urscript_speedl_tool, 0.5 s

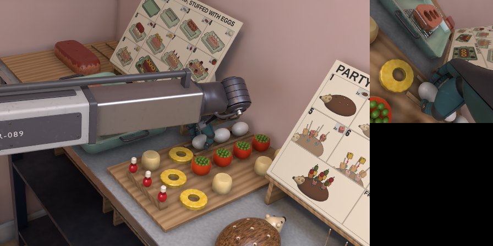R 125 692 1059, 17 98 13, -61 0 79, 35, tips 15 24 121, 21 73 123, 4 74 123, -12 69 119, -28 71 107. Base. Camera 731, 6 52 85, 99 -12 0

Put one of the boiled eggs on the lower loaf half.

speedl(in_tool([-0.001, 0.000, -0.010, 0.00, 0.00, 0.00]), a=5)
rq_move(202)
set_thumb([-0.001, 0.002, 0.000])
set_index([0.001, -0.004, 0.000])
set_middle([0.000, -0.006, -0.001])
set_ring([0.000, -0.002, 0.000])
set_little([0.000, -0.003, 0.000])
set_base([0.000, 0.000, 0.000])
